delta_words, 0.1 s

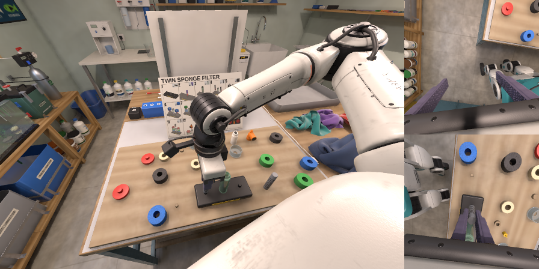R 13 406 206, 0 100 0, -20 0 98, 18. L -371 246 -102, 0 100 0, 88 0 48, 128. Base. Head -29 44. Camera 1376, 0 70 72, 100 0 0

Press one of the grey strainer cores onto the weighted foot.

R down 1 close 18 L right 0 B500500500
